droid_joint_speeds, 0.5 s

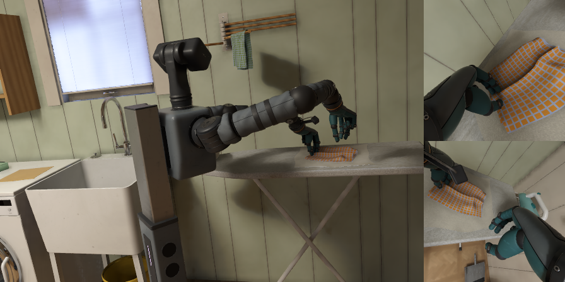R joints 115 44 -113 80 -87 53 -154, 583 -202 1012, 1 0 -100, 98 21 1, 28, tips 15 25 124, 24 69 126, 6 69 126, -10 40 66, -21 39 59. L joints 89 -1 -105 39 62 -56 71, 669 26 898, 11 -4 -99, -96 -27 -10, 16, tips 15 -30 125, 24 -60 126, 7 -63 126, -10 -40 66, -21 -40 59. Torso joints 692. Camera -455 -1115 1357, 47 86 -22, 86 -50 -12

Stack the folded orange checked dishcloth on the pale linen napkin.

[0.00, 0.00, 0.00, 0.00, 0.00, 0.00, 0.00, 0.70, 0.000, 0.000, 0.000, 0.000, 0.000, 0.000, 0.000, 0.000, 0.000, 0.000, 0.000, 0.000, 0.000, 0.000, 0.000, 0.01, 0.03, -0.03, 0.07, -0.06, 0.01, 0.09, 1.00, -0.001, -0.013, -0.001, 0.000, 0.016, -0.001, 0.000, 0.016, -0.001, 0.000, 0.000, 0.000, 0.000, 0.000, 0.000, 0.000]
